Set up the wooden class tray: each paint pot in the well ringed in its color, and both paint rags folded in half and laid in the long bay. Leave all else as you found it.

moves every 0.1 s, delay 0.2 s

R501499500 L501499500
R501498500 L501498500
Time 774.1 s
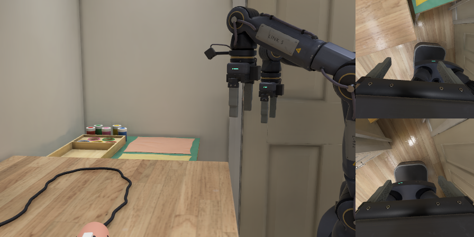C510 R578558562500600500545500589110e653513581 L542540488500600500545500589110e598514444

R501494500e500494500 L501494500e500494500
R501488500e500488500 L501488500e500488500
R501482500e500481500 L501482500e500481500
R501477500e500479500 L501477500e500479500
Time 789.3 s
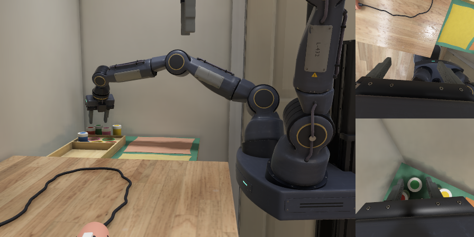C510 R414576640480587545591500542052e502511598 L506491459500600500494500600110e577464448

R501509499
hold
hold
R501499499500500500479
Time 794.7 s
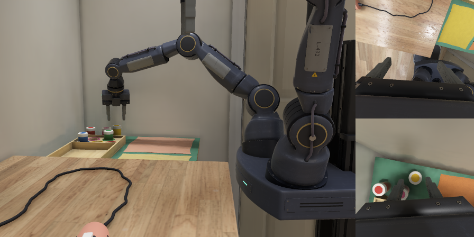C510 R435571638494594534598500517051e512495602 L506491459500600500494500600110e577464448

hold
R501505499
R501512499
R500517499
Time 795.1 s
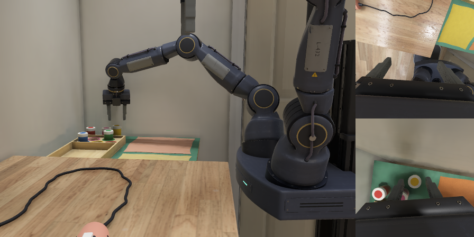C510 R435572639494594534599500516051e512495602 L506491459500600500494500600110e577464448

R500517500
R500517500e495509504
R500514500
R501509499
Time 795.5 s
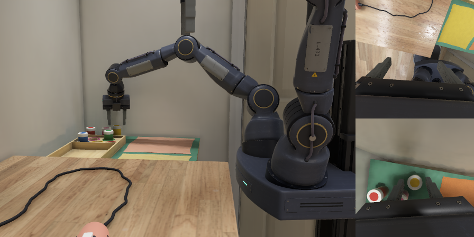C510 R434578639494594534599500516051e511498603 L506491459500600500494500600110e577464448

hold
hold
R501499500500500500480
hold
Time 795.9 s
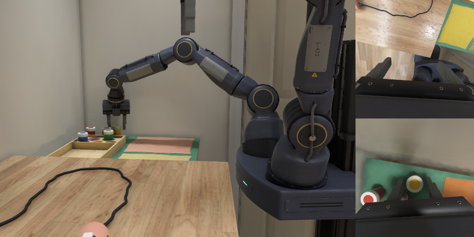C510 R434582639494594534599500516051e510499603 L506491459500600500494500600110e577464448

hold
hold
hold
hold
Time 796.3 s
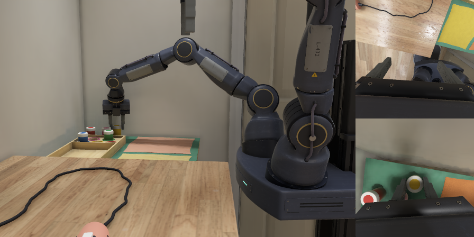C510 R434582639494594534599500516037e510499603 L506491459500600500494500600110e577464448

R501497499500500500493
R501487499500500500504
R500475500
R501464500
R500459497500499500500
R497463484500495500500
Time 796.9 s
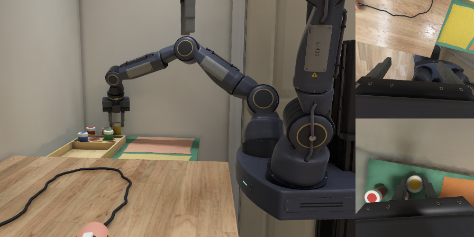C510 R434578639495594534599500516037e511498603 L506491459500600500494500600110e577464448

R492474469500490500500
R489486457500486500500
R487495452500484500500
R487499449500483500500
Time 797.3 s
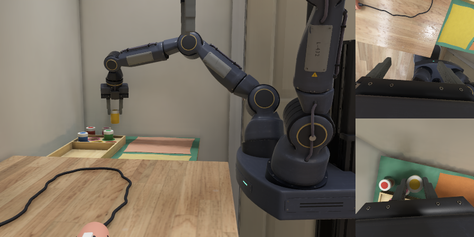C510 R433564633492594533597500523037e513493600 L506491459500600500494500600110e577464448

R486499447500483500500
R487499449500484500500
R487501449500483500500
R489509459500486500500
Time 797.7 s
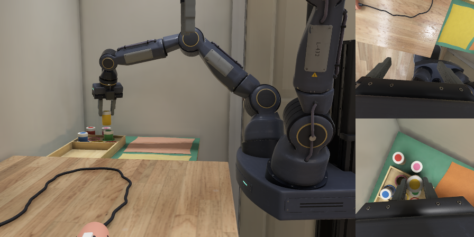C510 R427563613485594531589500545037e513491593 L506491459500600500494500600110e577464448

R492516468500489501500
R496522482
R499522493e494508502
R501515500499500500500e495507504
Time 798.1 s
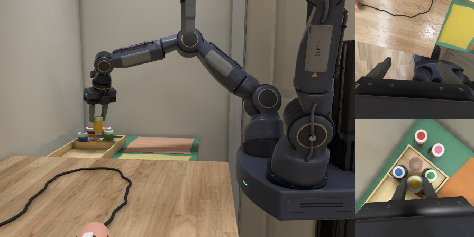C510 R422566595479594527579499562037e511492587 L506491459500600500494500600110e577464448

hold
hold
hold
R501504500
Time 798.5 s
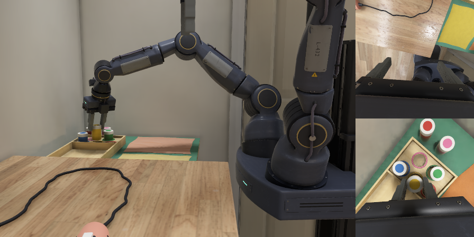C510 R422573593478594526578500563037e509494588 L506491459500600500494500600110e577464448

R501510500
R501514500
R501513501
R501512501
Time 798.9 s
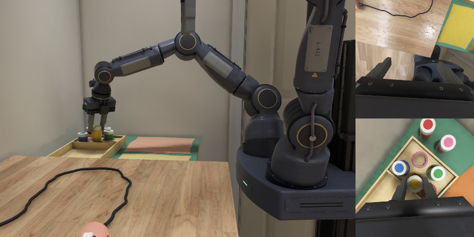C510 R422575593478594526577500563037e509494588 L506491459500600500494500600110e577464448

R501511500500500500514
R501507500501499500509
hold
R501499500500500500500
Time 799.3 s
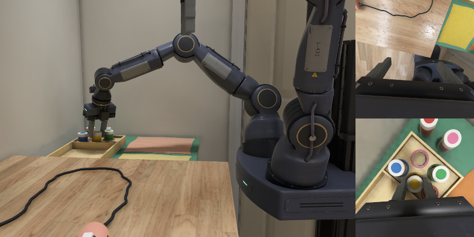C510 R422580593479594526578500563037e507496588 L506491459500600500494500600110e577464448

R501497500
R501488500
R501478502500500501496
R502473512501498502500
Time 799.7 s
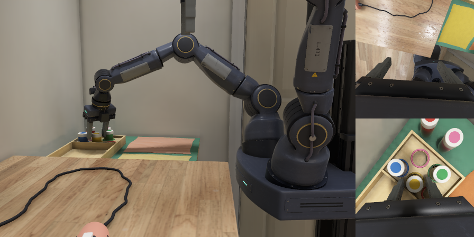C510 R422581593479594527577500563051e507496587 L506491459500600500494500600110e577464448

R504476525503497502500
R505486539505496504500
R505496547505495505503
R506501551506494505500
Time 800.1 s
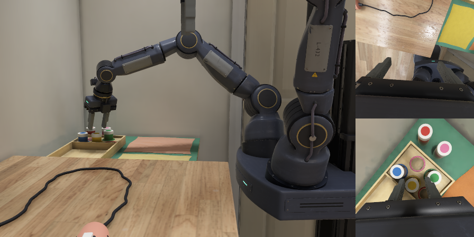C510 R422571598476593528576500565047e511492590 L506491459500600500494500600110e577464448

R506501549506494505500
R506501540505495504500
R505500531503497504500
R503500515
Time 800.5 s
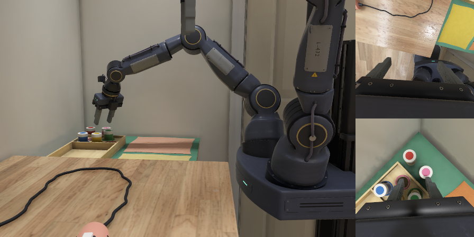C510 R424571617467589533571500571050e516489597 L506491459500600500494500600110e577464448

R501499506501500501500
hold
hold
R501505500
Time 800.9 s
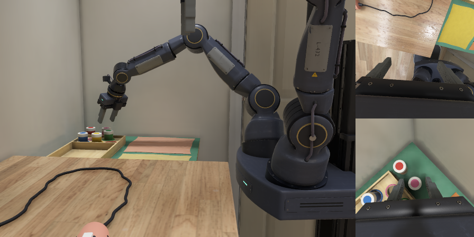C510 R425571626463587534569500573050e518488601 L506491459500600500494500600110e577464448

R501512500e496506504
R500517500e494508504
R500517500e493508501
R500517500
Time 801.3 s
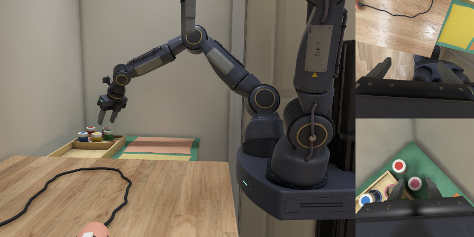C510 R425574626464587535569500573050e517489601 L506491459500600500494500600110e577464448

R501515500
R501509500
hold
hold
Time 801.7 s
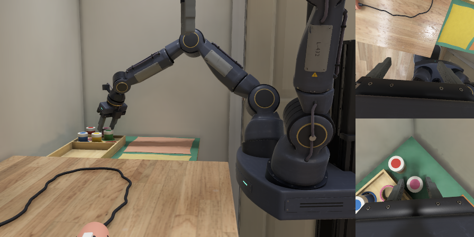C510 R424581626464587535569500573050e515492601 L506491459500600500494500600110e577464448

R501499499500500500481
hold
hold
hold
hold
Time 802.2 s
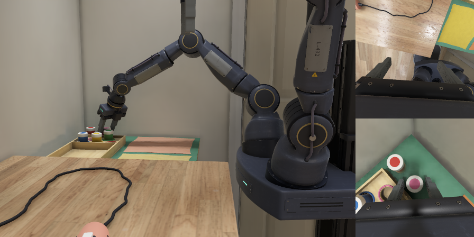C510 R425582626464587535569500573050e514492601 L506491459500600500494500600110e577464448

hold
R500497500
R500487500500500500493
R500475499500499500504
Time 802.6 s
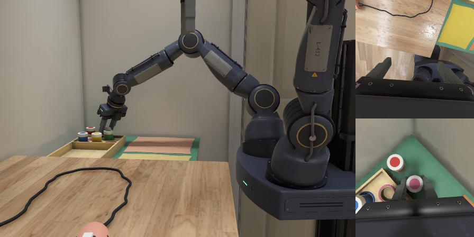C510 R425582626464587535569500573037e514492601 L506491459500600500494500600110e577464448

R497467491500498500500
R492468480500496500500
R484480467500493500500
R480492459500491500500
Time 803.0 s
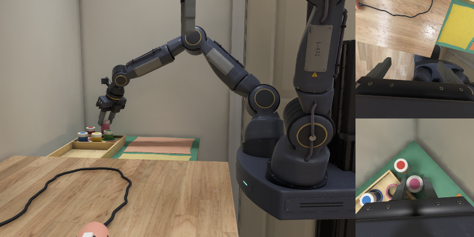C510 R423572624463587534567500574037e517489601 L506491459500600500494500600110e577464448

R483506465500493500500
R489511476500495501500
R495509489
R499503497
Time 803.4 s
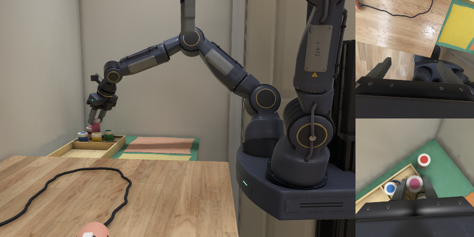C510 R416571609460587530559499580037e514491596 L506491459500600500494500600110e577464448

hold
hold
R502504501
R502509501
R502513500
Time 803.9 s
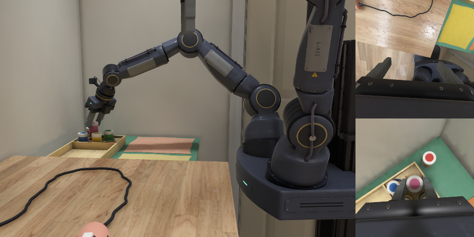C510 R415572608459587529558500581037e512492595 L506491459500600500494500600110e577464448

R501513500
R501513500
R501512501500500500514
R501507500500500500509
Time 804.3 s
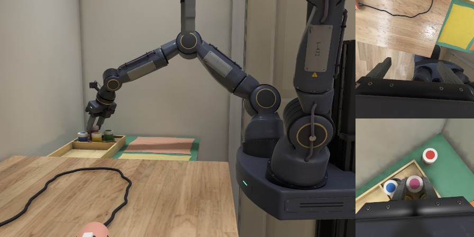C510 R416577608459587529558500581037e511493594 L506491459500600500494500600110e577464448

hold
hold
hold
hold
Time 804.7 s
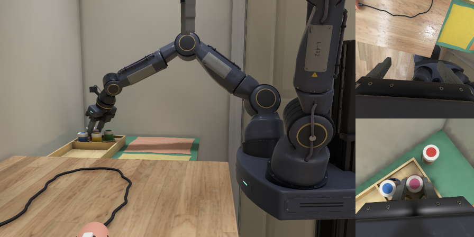C510 R416581608459587529558500581037e510495594 L506491459500600500494500600110e577464448

R501497500
R501488500
R500479502
R497473510501502502500
R493476521503504503504
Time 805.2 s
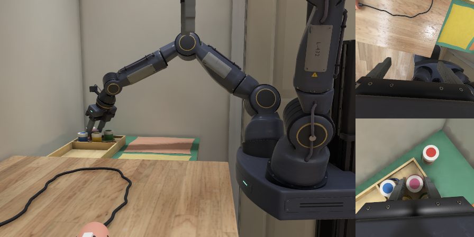C510 R416579608460587529558500581046e510494594 L506491459500600500494500600110e577464448

R488485534505506505500
R486496540505508506505
R488502536505507506500
R490501527504505505500
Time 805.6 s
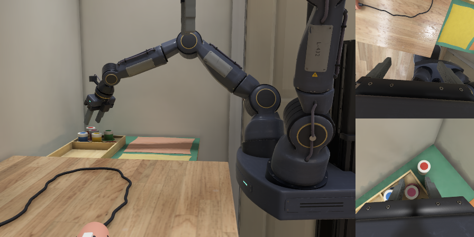C510 R412570616457584534562500578050e511493595 L506491459500600500494500600110e577464448

R495500516
hold
hold
hold
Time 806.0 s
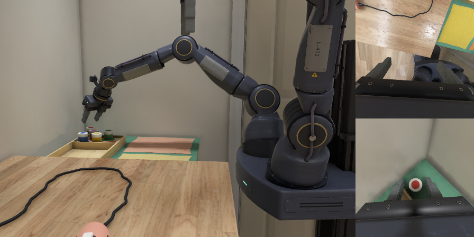C510 R408571627455579542568500573051e508498596 L506491459500600500494500600110e577464448

hold
R501506500
R501512500
R501517500e495509502
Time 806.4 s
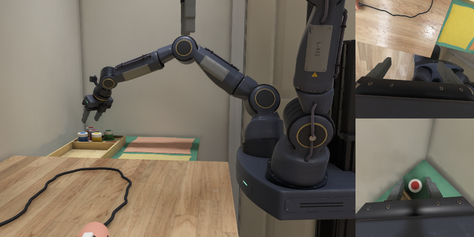C510 R408571627455579542568500573051e508498596 L506491459500600500494500600110e577464448

R500517499e495509502
R500517499
R501515499
R502510500
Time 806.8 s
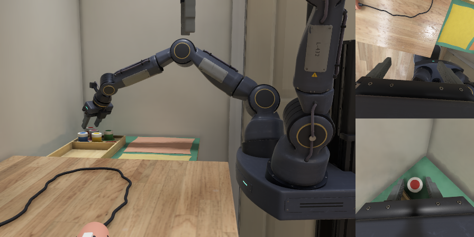C510 R407578627455579542568500573051e507501597 L506491459500600500494500600110e577464448

hold
hold
R501498500500500500480
hold
hold
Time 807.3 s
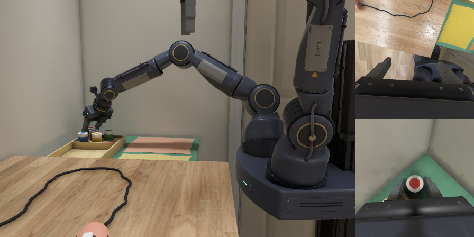C510 R408582627455579542568500573051e505502596 L506491459500600500494500600110e577464448

hold
hold
hold
R501497500
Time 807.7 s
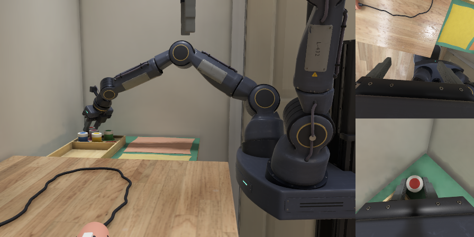C510 R408581627455579542568500573037e505502596 L506491459500600500494500600110e577464448

R501485500500500501493
R501471500500500501504
R502459498
R505456494
R515465480
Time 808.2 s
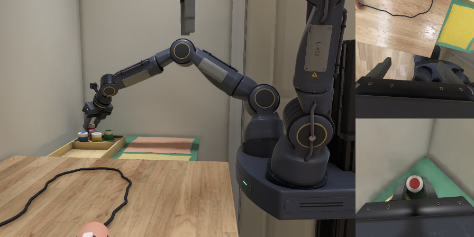C510 R408576627455579542568500573037e507500596 L506491459500600500494500600110e577464448

R527480466
R534492456
R536497454
R536499454e520477482
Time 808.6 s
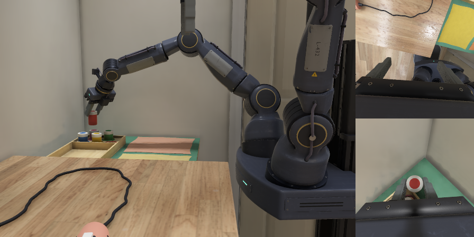C510 R413563620454579542568500573037e514489594 L506491459500600500494500600110e577464448

R536501455500501499500e519481483
R532507459e514487483
R527515465
R517523480
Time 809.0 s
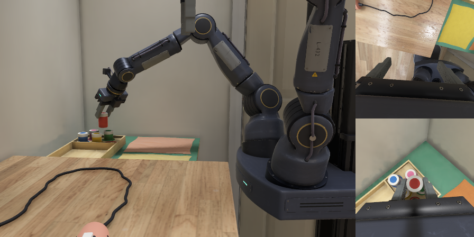C510 R428562602455579542568500573037e523479586 L506491459500600500494500600110e577464448

R507525492
R502518500
hold
hold
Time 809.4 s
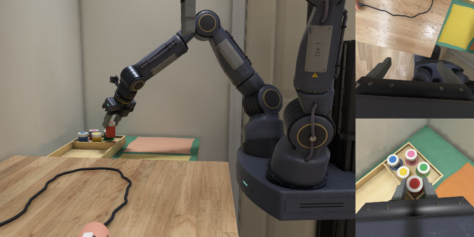C510 R435570592455579542569500573037e524478580 L506491459500600500494500600110e577464448

hold
R500504500
R500510501
R500513501
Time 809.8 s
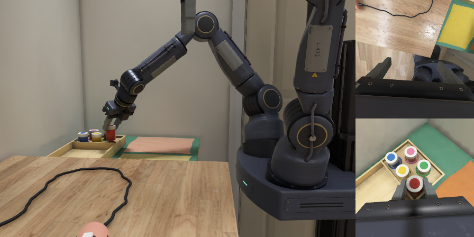C510 R435572592455579542569500573037e523478580 L506491459500600500494500600110e577464448

R501513501 L501500501500501500497
R501512501 L499507506500505500500
R501512501500500500514 L495515512500510500492
R501507500500500500509 L492523519500515500500
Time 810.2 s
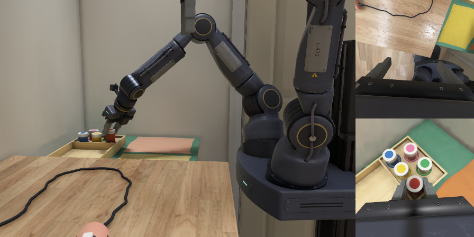C510 R435577592455579542569500573037e521480578 L506491459500600500495500600110e577464448

L490528522500518500486
R501500500 L489530523500520500500
L489530523500520501481
L489530524500520501500
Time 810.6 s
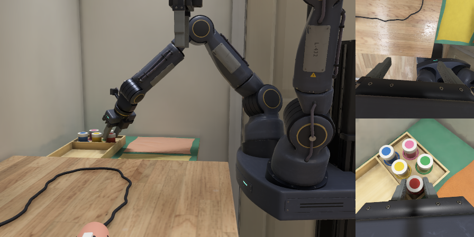C510 R435580592455579542569500573045e519482577 L503500465501600500514500599110e575464448

R501497500 L490530524500520500490
R501486500 L489531524501520500500
R502475499 L489531523501520500495
R509472494497504499500 L489531524500520501500
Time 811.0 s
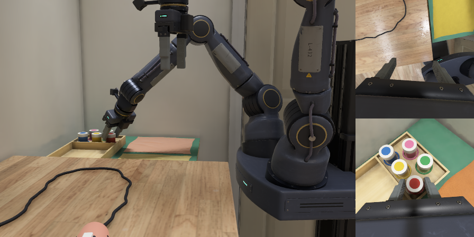C510 R435580592455579542569500573046e519482577 L498512475501600499541500591086e571465449

R517477489493509498500 L489531524500520501495
R523487485490513497500 L489530524500520500500
R527496483490515496500 L489530523500520500495
R528501482489516496500 L489531524500520500500
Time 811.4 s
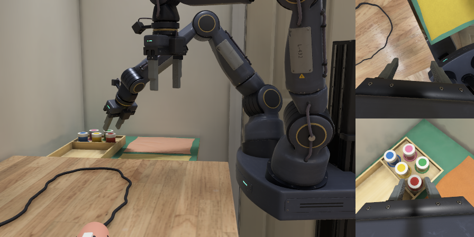C510 R438571590459581541573502569046e525477580 L492525484500600500565500576076e563466451

R528501481489515496500 L489531523501520501494
R528500481489515496500 L489531524501520501500
R528501481489515496500 L489530523500520500495
R528501481489516496500 L489530524500520500500
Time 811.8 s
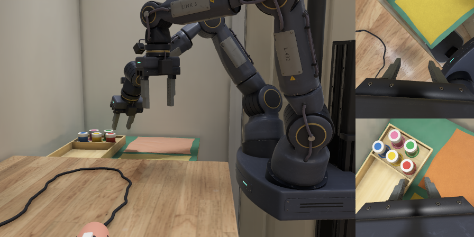C510 R449570583471589536586507551046e529474581 L487538494501600500584500554065e553468453

R527501481489515496500 L489530523501519501495
R527501481489515496500 L490530523501519501500
R527502481489515496500 L489530523500520500495
R527507480489515496500 L489531523500520500500
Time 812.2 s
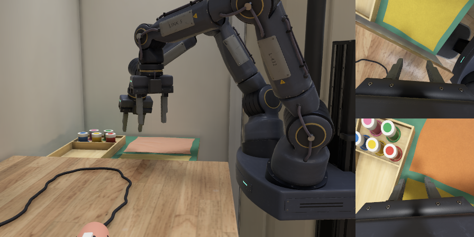C510 R460571575483595526595508530046e532472582 L482551503500600500596500529055e542472457

R527511480489515496500 L489532522500519501497
R527516480489515496500e500501507 L491537519500516501500
R526519481489514496500 L493541515500513501500
R522519484491512496500 L497540508500507500500
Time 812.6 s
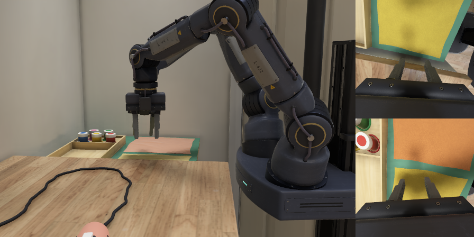C510 R471573568493599514599506508046e535471584 L477564513501600500600499501047e531478462

R517515487493510497500 L500533503501503500500
R510508492 L501519501
R505502497498502500500
hold
